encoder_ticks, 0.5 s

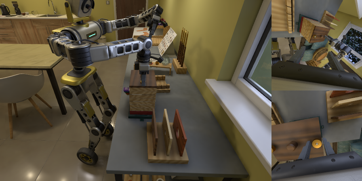R joints 96 37 -93 89 -85 90 -147, 493 -166 248, 0 2 -100, 32 -95 -1, 40. L joints 93 54 -71 91 -50 82 61, 457 155 409, -3 -74 -68, 34 -64 69, 75. Torso joints 435. Base. Camera 662 -854 653, -24 80 -55, 96 29 0
3137,2464,988,3058,1083,3068,376,40,3101,2668,1245,3083,1477,2978,2737,75,435,0,0,2048

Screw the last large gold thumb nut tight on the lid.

3138,2463,986,3059,1081,3068,446,0,3101,2668,1246,3083,1477,2979,2737,75,435,0,0,2048
